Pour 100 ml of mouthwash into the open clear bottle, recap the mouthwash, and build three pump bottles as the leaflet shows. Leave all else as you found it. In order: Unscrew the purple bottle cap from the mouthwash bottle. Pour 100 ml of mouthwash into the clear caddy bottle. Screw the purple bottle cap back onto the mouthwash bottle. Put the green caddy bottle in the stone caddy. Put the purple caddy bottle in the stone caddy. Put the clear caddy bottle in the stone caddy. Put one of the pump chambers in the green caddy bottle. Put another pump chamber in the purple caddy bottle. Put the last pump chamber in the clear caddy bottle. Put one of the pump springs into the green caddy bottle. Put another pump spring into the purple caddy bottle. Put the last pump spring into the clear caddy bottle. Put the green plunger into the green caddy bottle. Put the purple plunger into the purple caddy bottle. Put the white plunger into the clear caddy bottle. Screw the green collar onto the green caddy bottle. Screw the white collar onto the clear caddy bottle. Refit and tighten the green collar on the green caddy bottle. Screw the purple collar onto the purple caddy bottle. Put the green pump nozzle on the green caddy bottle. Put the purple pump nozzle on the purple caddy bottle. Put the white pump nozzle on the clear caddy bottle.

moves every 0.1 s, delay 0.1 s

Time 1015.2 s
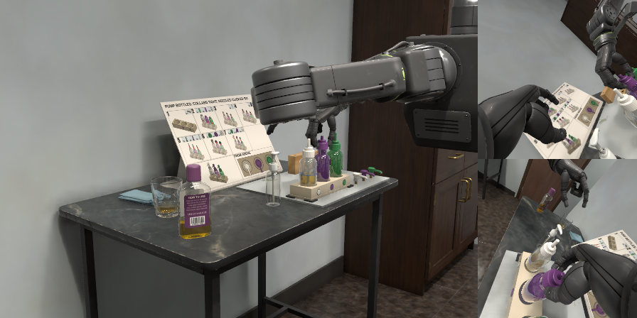C512 R559560602500600497405499468029t512517604i520558605m506559606r492535552l482533547e645496645 L520542570492577564509564424025t506479604i517421605m505463553r491464547l482465542e519513451

Rt501509499i500496500m500496499
Rt501513497i499494499m499494498r500500498l500501498
Rt501510498i499495499m499495498
Rt500507498i499496499m500496498r500500498
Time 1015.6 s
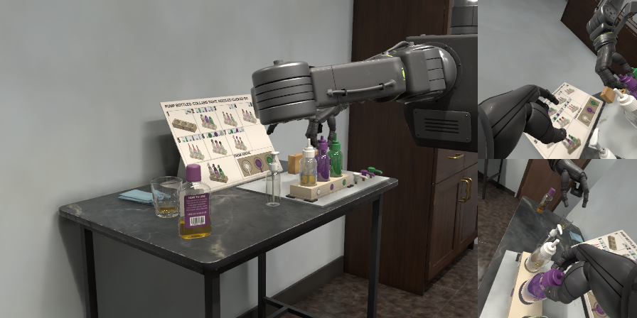C512 R559560602500600497405499468027t513519604i520558605m505559605r492535551l482534546e645496645 L520542570492577564509564424025t506479604i517421605m505463553r491464547l482465542e519513451

Rt500506499i500497499m500497499r500501498l500500498
Rt500505499r500500499l500500499
Rt500504500i500499500m500498500l501500500
Rr500499501l501500502
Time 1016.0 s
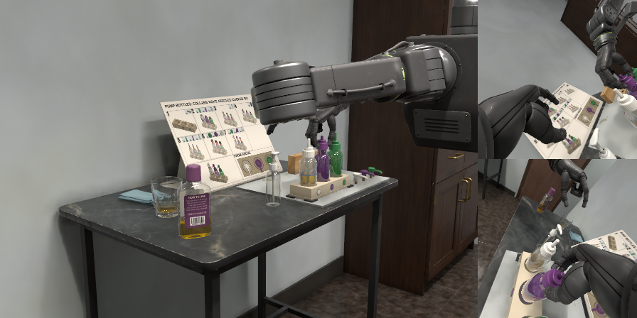C512 R559560602500600497405499468028t512518604i521558605m505559605r492535549l482534545e645496645 L520542570492577564509564424025t506479604i517421605m505463553r491464547l482465542e519513451

Rr500500502
Rt500503499m500498499r500500502l500499502
Rr500500502
hold
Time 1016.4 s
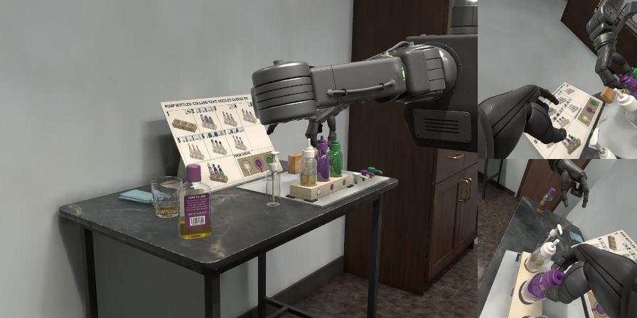C512 R559560602500600497405499468029t512517604i520558606m505559605r492535552l482533547e645496645 L520542570492577564509564424025t506479604i517421605m505463553r491464547l482465542e519513451

Rm500499500l500500501
Rt501506499i499498499m500498499
Rt501509499i499496499m500496499r500500499l500500499
Rt501510498i499495499m500495498r500500498l500500498
